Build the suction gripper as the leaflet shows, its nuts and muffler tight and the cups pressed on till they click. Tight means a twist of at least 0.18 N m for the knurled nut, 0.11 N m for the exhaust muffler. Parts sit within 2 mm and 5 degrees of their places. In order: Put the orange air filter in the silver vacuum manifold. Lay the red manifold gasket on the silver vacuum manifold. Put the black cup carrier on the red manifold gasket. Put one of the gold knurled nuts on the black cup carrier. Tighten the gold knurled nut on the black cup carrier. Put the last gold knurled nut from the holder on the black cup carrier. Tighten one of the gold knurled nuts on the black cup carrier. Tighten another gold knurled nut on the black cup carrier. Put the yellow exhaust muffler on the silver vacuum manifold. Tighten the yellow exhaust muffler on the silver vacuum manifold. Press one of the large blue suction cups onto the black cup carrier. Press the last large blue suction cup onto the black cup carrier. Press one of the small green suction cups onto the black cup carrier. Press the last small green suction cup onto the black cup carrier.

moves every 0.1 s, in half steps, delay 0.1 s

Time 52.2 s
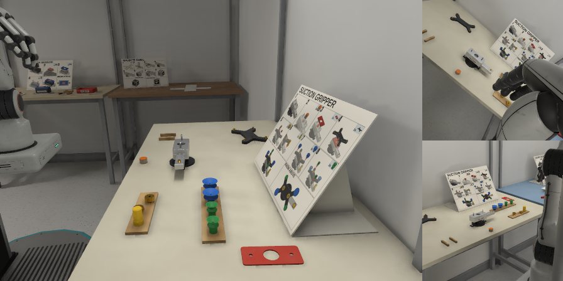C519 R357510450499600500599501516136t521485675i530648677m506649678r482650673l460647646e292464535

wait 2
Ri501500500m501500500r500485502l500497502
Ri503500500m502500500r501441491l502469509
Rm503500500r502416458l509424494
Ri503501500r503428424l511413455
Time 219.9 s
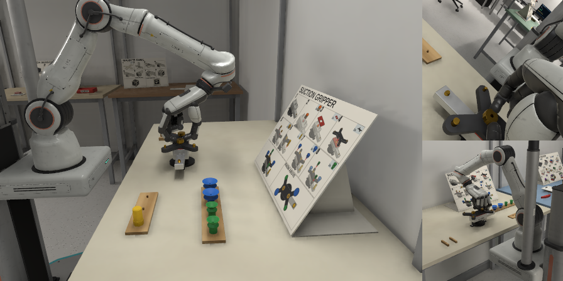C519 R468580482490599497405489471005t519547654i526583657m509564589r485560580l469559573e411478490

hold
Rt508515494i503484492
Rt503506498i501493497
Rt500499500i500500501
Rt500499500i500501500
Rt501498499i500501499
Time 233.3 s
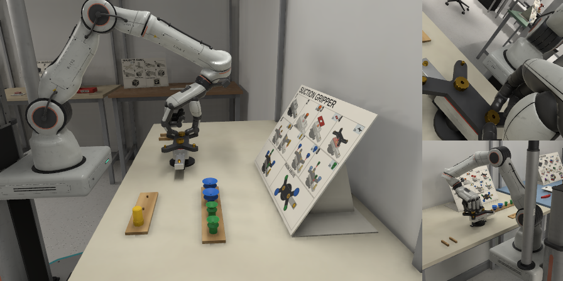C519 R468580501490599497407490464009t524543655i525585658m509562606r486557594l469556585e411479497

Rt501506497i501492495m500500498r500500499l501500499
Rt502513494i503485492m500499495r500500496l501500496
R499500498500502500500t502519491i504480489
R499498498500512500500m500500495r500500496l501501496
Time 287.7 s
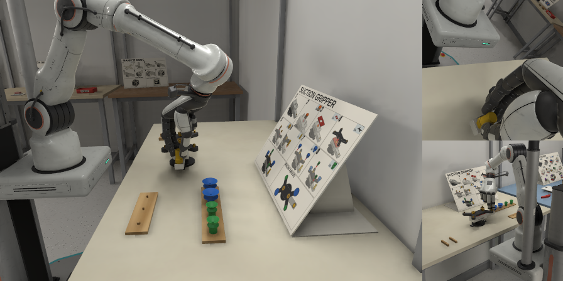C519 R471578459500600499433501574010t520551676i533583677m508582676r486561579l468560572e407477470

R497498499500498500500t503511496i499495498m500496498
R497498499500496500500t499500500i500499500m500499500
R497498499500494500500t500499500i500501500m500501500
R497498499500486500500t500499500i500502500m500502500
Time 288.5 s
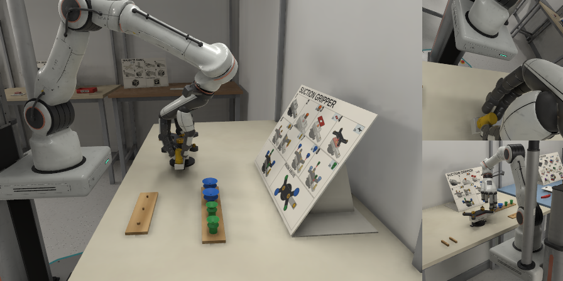C519 R471578459502600501412501547016t519548676i534586678m508585677r486561579l468560572e409477473

R497498502496390501500t502496500m501505501r500497510l501498505
R497498502496392501500m500501501r500499506l501498507
R497498502498392501500r500500505l501499505
R498498501498392501500r500500503
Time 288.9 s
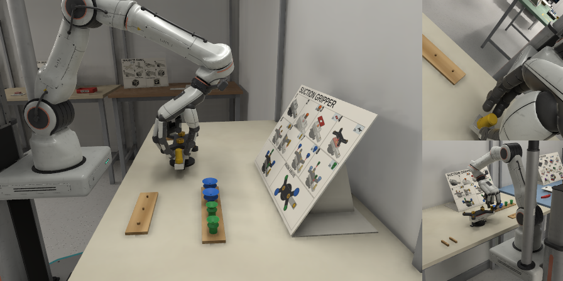C519 R472578459501600502410502457027t521543676i534590678m509591678r486558589l469557580e402473484

R498498501497392499500r500500503l500500502
R497498502497390499500
R497496502499390498500r500499502l500499502
R497496502499400498500t500501500i500499500m500498500r500499502l501499502
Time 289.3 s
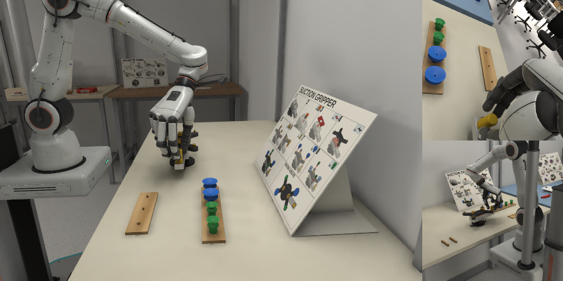C519 R472578459499600502472501404026t521543676i534590678m508591678r486558592l469557583e382466486

R496498501499436498500t500507500i500493500m500492500
R497498499499474498500t500510500i500490500m500489500
R500498500499492498500t500504500i500496500m500498500
R500500500501504497500t501504499m500500499r500500499l500500499
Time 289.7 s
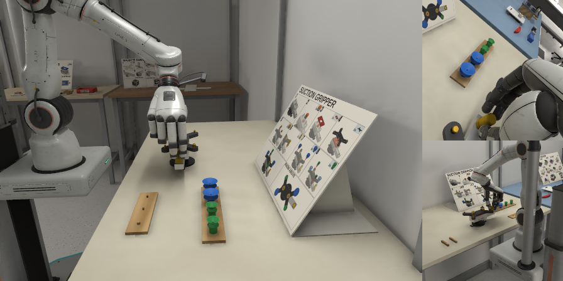C519 R471578460499600501512501401016t521547676i534585678m509584678r486557594l470556584e372464486

R499500498501544497500t502512496i499499498m500497497r500500496l500500496
R501500497500588500500t503521493i498493497m500492496l501501496
R503500498501608502500t503522492m500492496r500500496l501501496
R503500498501612502500t504523492i498491497m500492497r500500496l501501496
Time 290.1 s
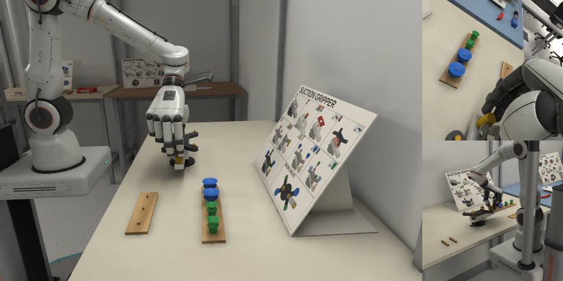C519 R471578460501600501479501402012t520549676i533583677m509581676r486557591l470556581e381466486

R501498497501614502500r500500496
R499498496501614502500t508521493m499491497r500501496l501501497
R499498496501614502500t510521493r500501496l500501497
R499498498503614501500t512521493i499493498m499490496r500501496l500501497
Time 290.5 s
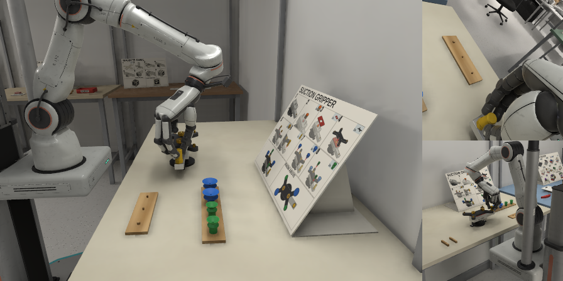C519 R472578459501600500413501451009t514551675i533581676m509582676r486557586l470557577e402473484

R499498498503614501500
R499498496503604501500t516519494i498492497r499501497l500501497
R498498494502564499500
R498496494503524498500t518517494i497490496m500494497r499502498l500501498
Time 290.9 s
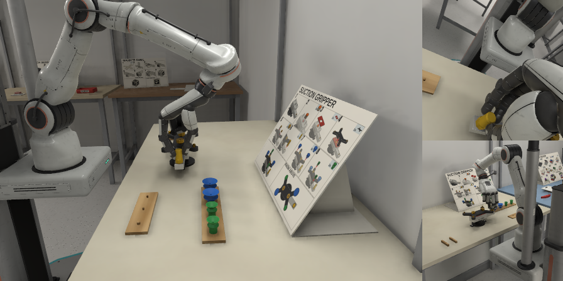C519 R471578460500600499405500531005t512554674i534582677m508578675r486558582l470558574e411478475

Rt518517495i497488496m500497499
hold
Rt513513496i498491497m500498499r500501499
R495496493499498498500t505504499i499497499m500499499
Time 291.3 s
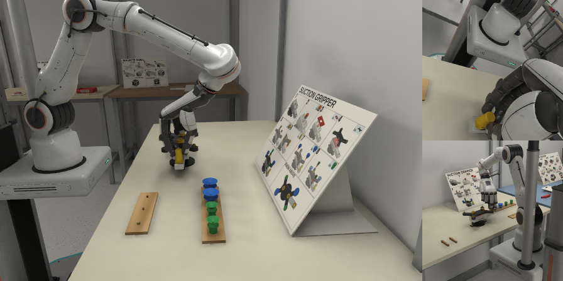C519 R472578460500600500409500540004t512555674i534583677m508576675r486560580l469559572e410478474

R495498493499494498500t500499500i500501500m500500499r500499500
R497498492500494500500t500499500m500501500
R497496492500494500500t501498500i500502500m500502500
R498494494499494498500t502498500i500502500m500503500
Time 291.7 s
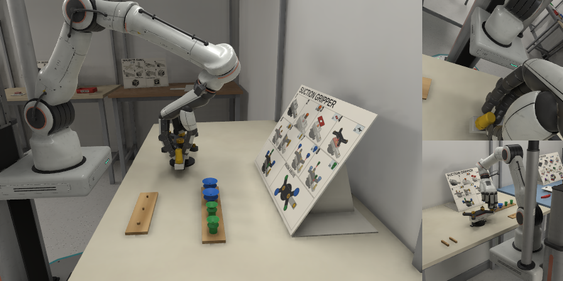C519 R471578460500600500407500537007t511553674i534585677m508577674r486559580l469559572e410478474

R497492495499494498500t503493501i500506500m500510501r500500502l500499502
R497484495500496500500t507490502i500507500m501513502r500497504
R498472494500496500500t508493502i500504500m501511502r500499508l501497507
R511456485500490500500t506493502i500505501m501508502r500499507l501499505
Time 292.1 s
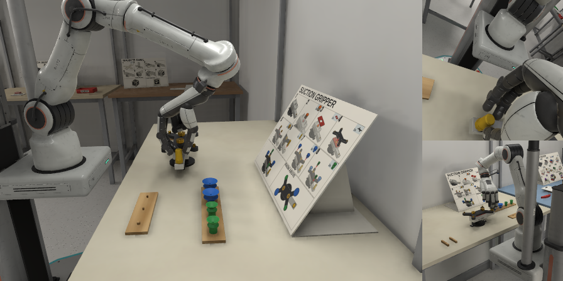C519 R471576459501600500406501533024t516545675i534592677m509588676r486557583l469558574e409477475

R527450472501480502500r500499505l501499503
R550474449501466504500t501492501i500507501m500507501r500500503l501498504
R568508429499454506500t501497500i500501500m500502500r500500503l501498504
R574538424498450504500t501493500i500505500m500506500r500500503
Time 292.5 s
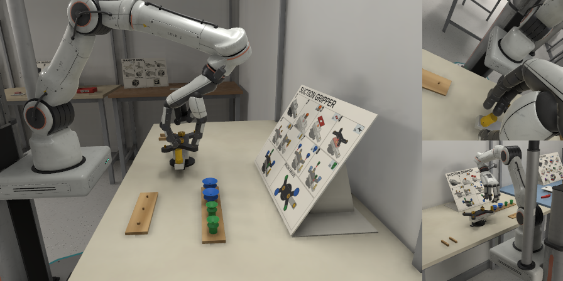C519 R479568450500600501401499514038t520538677i534597678m509596678r486557590l470555580e414480474

R569552428498452501500t501499500i500500499m500501500r500500503l500500502
R554548441498460501500t501493500i500506500m500506500l500500502
R538534457497470499500t500494500i500506500m500506500
R520516476496484498500t500494500
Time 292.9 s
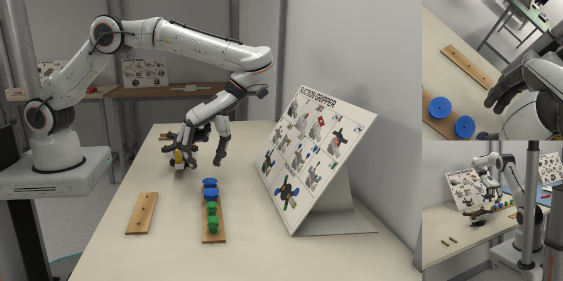C519 R493578436496600502402496482047t521533677i534600678m509601678r486557593l469555584e428493470

Rl501501501
hold
hold
R503522493
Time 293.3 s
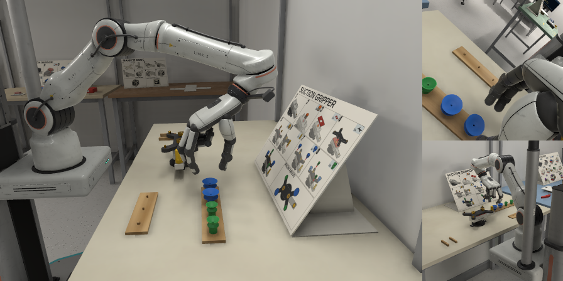C519 R495580434496600500403497477055t521529677i534605678m509605678r486557593l470556585e430495470

R505546487
R502554489
R499544496
R497522499
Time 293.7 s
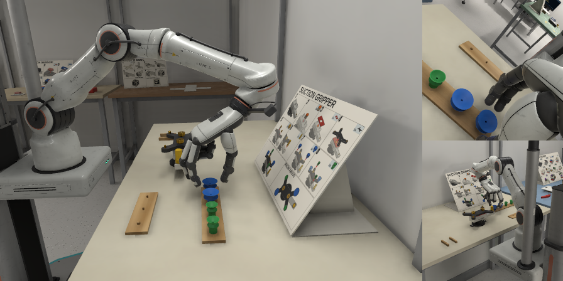C519 R496589432496600500403496478055t521529677i534605678m509605678r486557593l470556585e432499469

R498506501
R498496501
Rt500504500i500497500m500498500
Rt500506500i500495500m500495500
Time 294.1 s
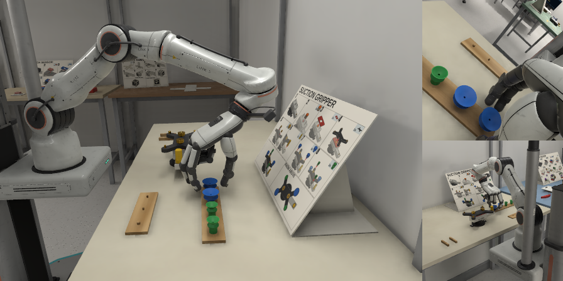C519 R496591432497600500403497477055t521529677i534605678m509605678r486557593l470556585e433499469

Rt500506500i500495500
Rt500505500i500495500m500495500
Rt500504500i500495500m500495500
Rt500504500i500495500
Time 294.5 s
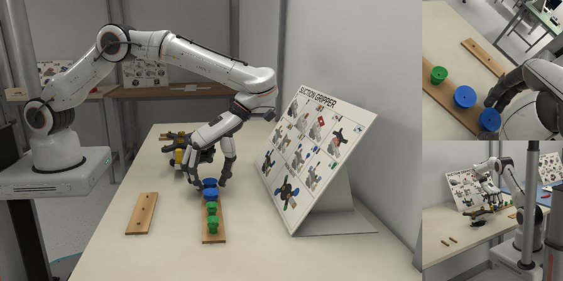C519 R496591432497600500403497477042t521535677i534598678m509599678r486557593l470556585e433499469

Rt500504500i500495500m500495500
Rt500505500i500495500m500495500
Rt500505500i500495500
Rt500505500i500495500m500495500
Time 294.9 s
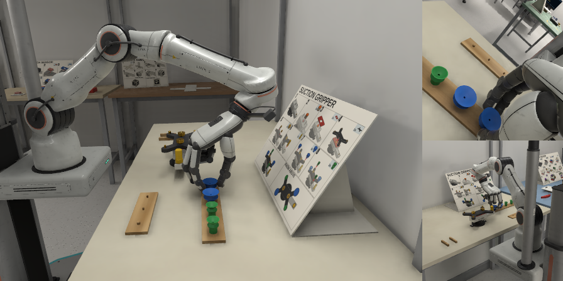C519 R496591432497600500403497478031t521540677i534592678m509593678r486557593l470556585e433499469

Rt500504499i499498500m500499500
Rt501512496i499494498m499495498r500501497l500500497
Rt502521493i498491496m499492496r500500496
Rt502522493i498489496m499490496r500500496l501500496
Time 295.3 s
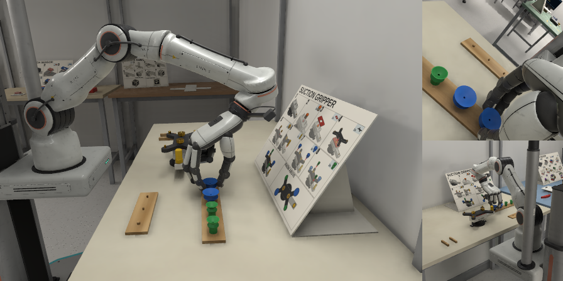C519 R496591432497600500403497478028t521542676i534591678m509592678r486557592l470556583e433499469

Rt502522494i498488497m500490496r500500496l501501496
Rt502522494r500500496
R498494501t502523493i499487496m500489496r500501496l501501497
R498490501r500501496l500501497
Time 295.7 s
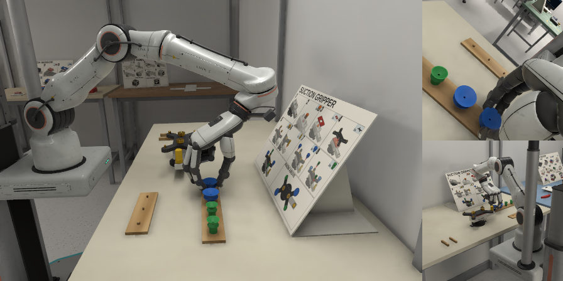C519 R496591432497600500403497478027t522543676i533591678m509591677r486557587l470557579e433499469

R498484501r500501496l500501497
R498476501r499501496l500501497
R494454509500506500500i498488497r499501497l500501497
R488434525500516500500
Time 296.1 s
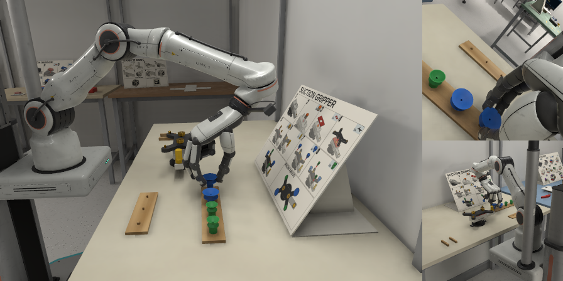C519 R495587433497600500402497478026t521543676i534590678m509591677r486558582l470558575e432498469

R479434554500536500500r500502498l500501498
R469442582500554500500
R466450594501562502500
R462454597501562502500r499502499
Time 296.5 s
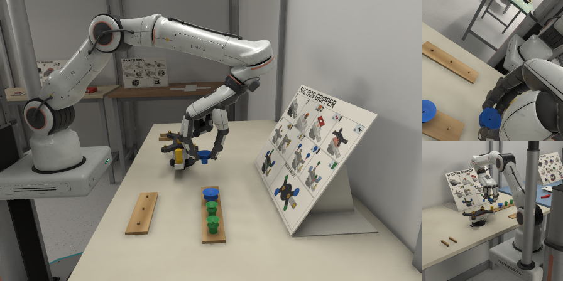C519 R491573446498600500400498508026t521543676i534591678m509591677r486560580l469559573e428493471

R464466588501558502500
R466474582504552502500
R473484570504546502500
R478488559503538501500
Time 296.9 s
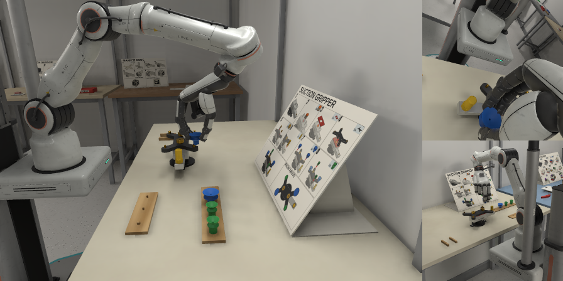C519 R484566465498600500412498548026t521543676i534591678m509591677r485561580l469559572e419484474

R485494535504522499500
hold
hold
hold
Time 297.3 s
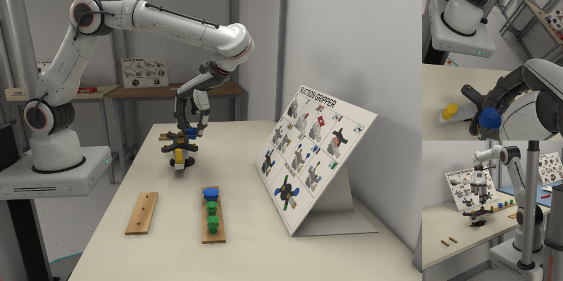C519 R482565471498600501420498560026t521543676i534591678m509591677r485561580l469559572e415481475

R500506500503500501500
R502514499
R502516499
R498514501
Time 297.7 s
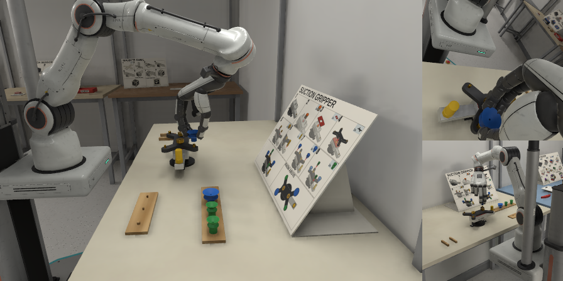C519 R482567471497600503420496560026t521543676i534591678m509591677r485561580l469559572e416481474

R497510499
R497508499
R497506499
R500506500
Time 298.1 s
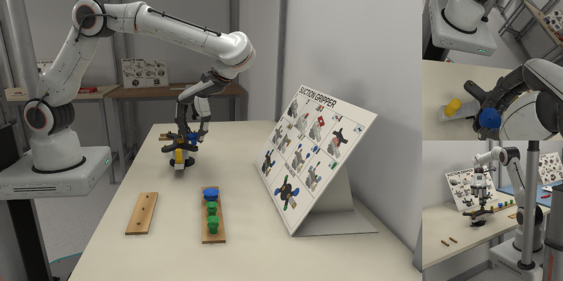C519 R482570471497600503420496560026t521543676i534591678m509591677r485561580l469559572e416482474

hold
hold
hold
R497510499
R497516499
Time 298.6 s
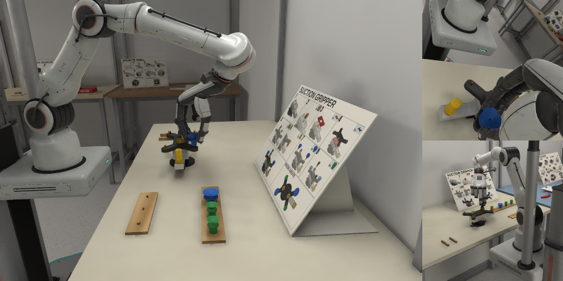C519 R482570471497600503420496560026t522543676i534591678m509591677r485561580l469559572e416482474

R497520499
R499524498i497487496
R499520498
R497516499
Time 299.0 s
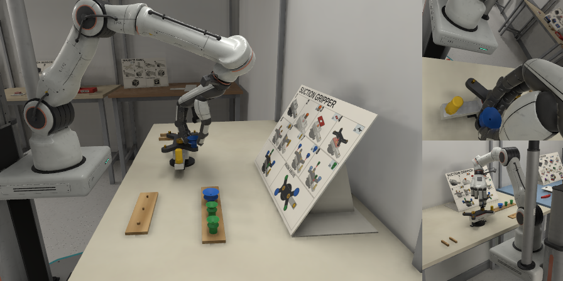C519 R482572471498600503420496560026t521543676i534591678m509591677r485561580l469559572e417482474

R499506498
R499498498
R499496498
hold
hold
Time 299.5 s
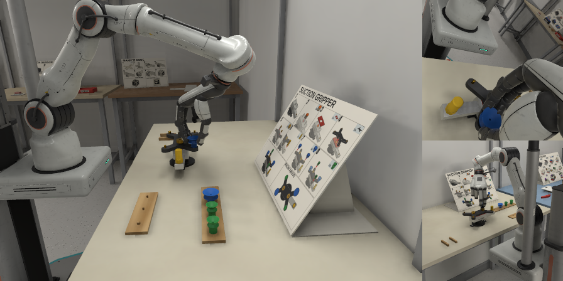C519 R482572471497600503420496560026t521543676i533591678m509591677r485561580l469559572e417482474

R499498498500498500500t501512497i499494498m500495498
R497498499500494500500t500499500i500499500m500499500
R497496499500492500500i500501500m500501500
R498496501500492500500t500498500i500501500m500502500
R499496498500492500500t500499500i500502500m500503500
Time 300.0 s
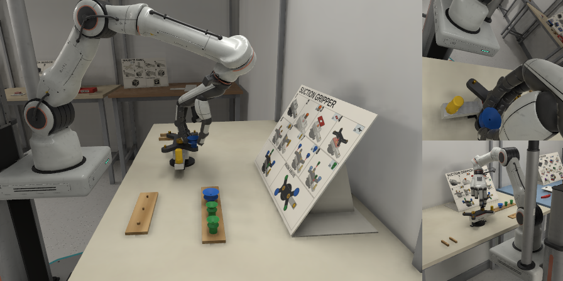C519 R482572471497600503418496557029t522541676i534592678m509592678r485561580l469559572e417482474

R499492498500494500500t500498500i500502500m500503500
R497484499t500491500i500509500m500509500r500497504l501498503
R499474498500498500500t500488500i500513499m500513499r501496505l501496505
R501460484500492500500t500489500i500512499m500512499r500497509l501497508
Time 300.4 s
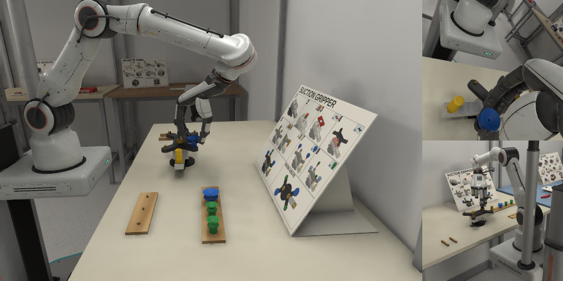C519 R482570471497600503416496553038t521538676i534596678m509597678r485560580l469559573e417483475

R506456467500484500500t500495500i500504500m500504500r500499506l501499506
R512472443500476500500m500498500l501499504
R518496424498466501500i500497500r500500503l500500502
R522520409498460501500m500498500r500500503l500500503
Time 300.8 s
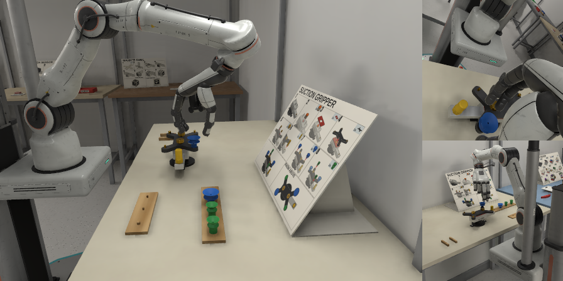C519 R484562464498600503410497543057t521528676i534606678m509607677r486557589l470556581e418484473

R525534400497458499500i500499500r500500503
R526544394496456501500r500500503l501500502
R526546394496454501500
R526548397497454499500
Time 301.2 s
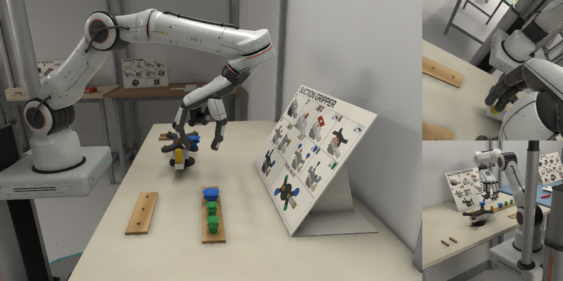C519 R490569442497600502401496513055t521528676i534605678m509605677r486557592l469556584e427493468

R524546401496456498500
R518534424496466498500
R512522448496476498500
R506510474
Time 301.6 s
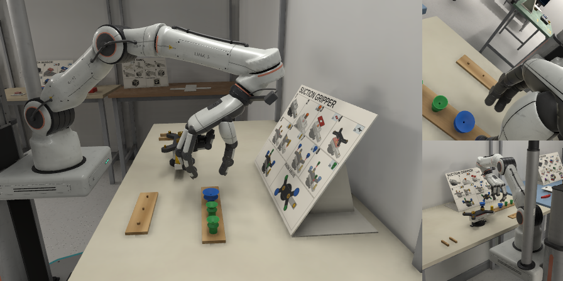C519 R495579422496600502402496482055t521528676i534604678m509605677r486557593l470555584e432500464

hold
hold
hold
R500522493
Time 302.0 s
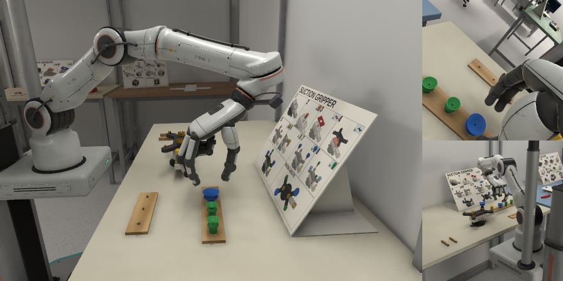C519 R496580419496600500403496478055t521528676i534604678m509605677r486557593l470555584e433501463

R501546487
R500554490
R499542498
R498522501
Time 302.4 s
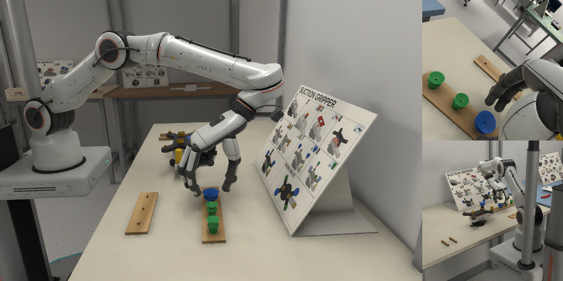C519 R496588417496600500403496478055t521528676i534604678m509605677r486557593l470555584e434504462

hold
hold
Rt500502500i500497500m500498500
Rt500504500i500495500m500496500
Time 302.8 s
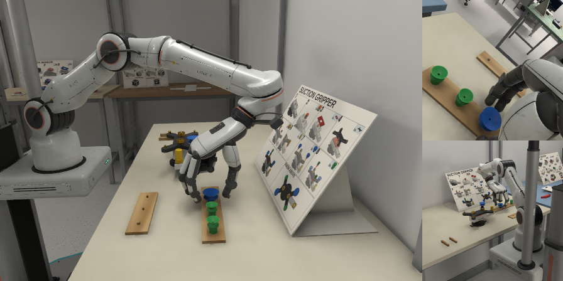C519 R496591417496600500403496478055t521528676i534604678m509605677r486557593l470555584e435505462

Rt500504500i500495500
Rt500504500i500495500m500496500
Rt500504500i500495500m500496500
Ri500495500
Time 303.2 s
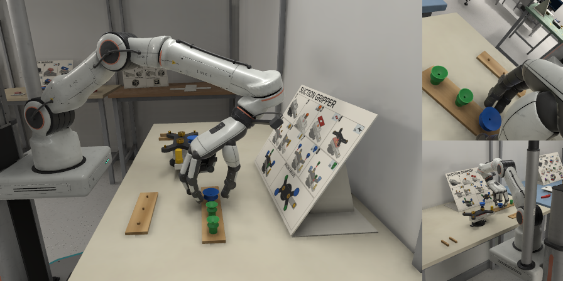C519 R496591417497600500403497478045t522533676i534598678m509600677r486557593l470555584e435505462

Rt500504500i500495500m500496500
Rt500504500i500495500m500496501
Rt500504500i500495500
Rt500504500i500495500m500496500
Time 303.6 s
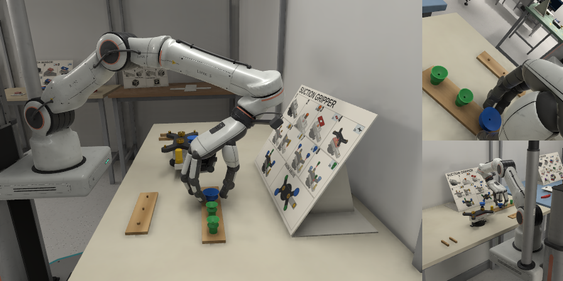C519 R496591417497600500403497478036t522536676i534593678m509596678r486557593l470555584e435505462

Rt500504500i500495500m500495500
Rt500499500i500500499m500495500
Rm500495500
Rt500506499i499496499m500499499
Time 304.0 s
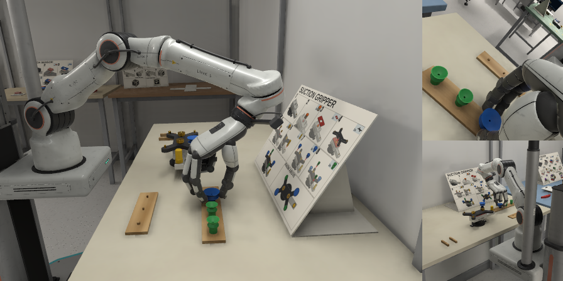C519 R496591417497600500403497478031t522538677i534589678m509591678r486557593l470555584e435505462

Rt501515497i499492499m500495497r500501497l500501497
Rt501522495i498488498m500492496r500500496l501500496
Rt501516496i499491498m500493497r500500496l501501496
Rt501517495i499490497m500493497r500500496l501501496
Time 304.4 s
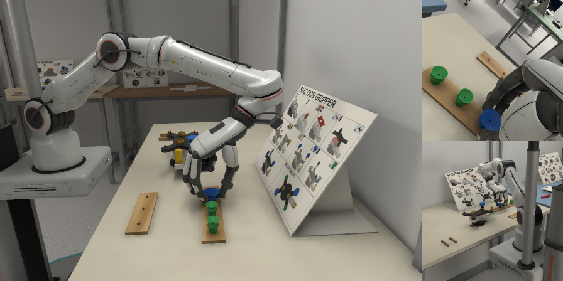C519 R496591417497600500403497478028t522540677i534588678m509590677r486558591l470556582e435505462

R497496499t502518495r500500496
R497490499i498489497m500492497r500501496l500501497
R498482501t502519495r500501496l500501497
R495474506499498498500r500501496l500501497
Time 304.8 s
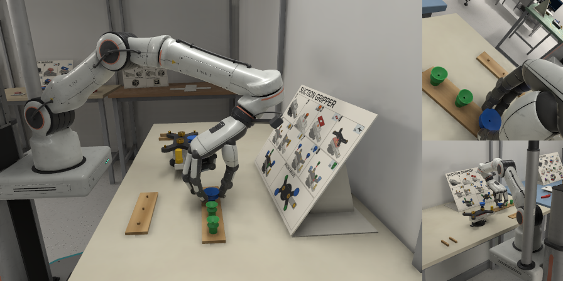C519 R496590417496600500403496478027t521540676i534588678m509590677r486557586l470557578e434504462

R487462526500490500500t502520494i498489496r500501496l500501497
R476448550500480500500r499501497l500501497
R467440576500472500500t503523494i498487496m499491497r499501497
R460438593500466500500t503524493m499490496r499502498
